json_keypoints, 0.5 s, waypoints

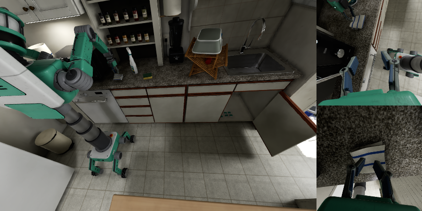R 595 -184 942, -4 -3 -100, -33 -94 5, 24. L 376 48 1104, 32 -49 -81, -91 -41 -10, 60. Base. Camera -465 -813 1581, 65 14 -75, 8 -99 -12
{"right": {"points": [599.7, -180.3, 1061.4, 601.8, -163.6, 940.6, 587.3, -205.1, 942.6]}, "left": {"points": [338.1, 106.8, 1201.6, 339.6, 31.3, 1100.1, 412.4, 64.4, 1108.3]}, "base": [0.0, 0.0, 0.000]}

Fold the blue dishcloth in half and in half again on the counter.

{"right": {"points": [589.9, -183.6, 1059.9, 590.3, -163.5, 939.9, 589.4, -204.4, 940.0]}, "left": {"points": [338.1, 107.0, 1201.6, 339.6, 31.5, 1100.0, 412.5, 64.7, 1108.3]}, "base": [0.0, 0.1, 0.000]}
